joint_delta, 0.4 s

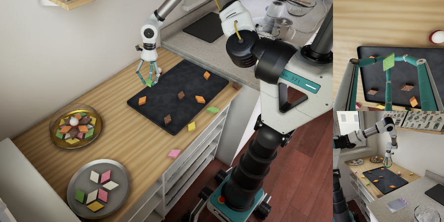R joints 50 133 -104 103 -58 39 -24, 78 -660 83, 11 2 -99, -90 43 -9, 37, tips 0 -23 199, 22 13 199, -22 13 199. Torso joints 441. Base. Camera 699 83 915, -48 -47 -74, -70 71 0

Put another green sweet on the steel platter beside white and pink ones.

R465416620535432514507485t500508498i493494498m506494498 B500500500
